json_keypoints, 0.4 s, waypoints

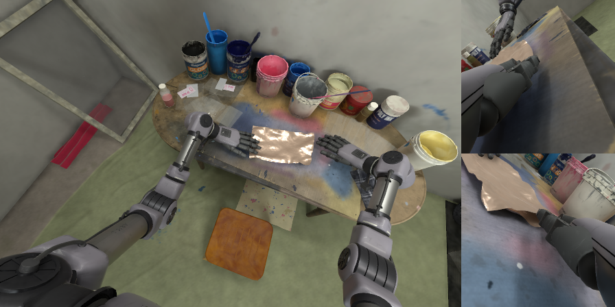R 662 -228 492, 12 20 -97, 49 84 23, 25, tips 55 104 74, 30 141 100, 5 148 107, -20 143 99, -44 122 85. L 547 155 469, 8 -25 -96, -24 93 -26, 29, tips 55 -104 74, 30 -143 97, 5 -153 102, -20 -145 98, -45 -123 84. Base. Camera 217 26 1197, 39 18 -91, 42 -91 0
{"right": {"points": [647.0, -251.6, 608.5, 650.4, -246.5, 486.5, 672.7, -208.6, 497.1], "thumb": [55.4, 104.0, 74.3], "index": [30.0, 140.6, 99.5], "middle": [5.0, 147.8, 106.9], "ring": [-19.9, 143.1, 98.9], "little": [-44.3, 122.2, 85.4]}, "left": {"points": [536.6, 185.6, 585.1, 540.6, 178.5, 462.9, 552.6, 132.5, 475.9], "thumb": [55.1, -103.8, 74.2], "index": [30.3, -142.8, 96.6], "middle": [5.0, -153.5, 101.9], "ring": [-20.1, -144.9, 97.6], "little": [-44.6, -123.4, 84.0]}, "base": [0.0, 0.0, 0.000]}

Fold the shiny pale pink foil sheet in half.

{"right": {"points": [622.9, -269.8, 640.4, 624.2, -267.0, 518.0, 645.9, -224.9, 528.8], "thumb": [56.1, 103.5, 74.3], "index": [30.1, 143.9, 96.2], "middle": [5.0, 153.3, 102.0], "ring": [-20.0, 144.5, 97.5], "little": [-43.8, 121.6, 85.0]}, "left": {"points": [534.9, 182.2, 577.5, 537.6, 174.1, 456.6, 546.2, 141.6, 463.8], "thumb": [55.9, -103.3, 74.1], "index": [30.2, -143.5, 96.9], "middle": [5.0, -128.6, 121.4], "ring": [-20.0, -144.2, 98.3], "little": [-44.3, -124.1, 83.7]}, "base": [-0.1, 0.1, 0.000]}
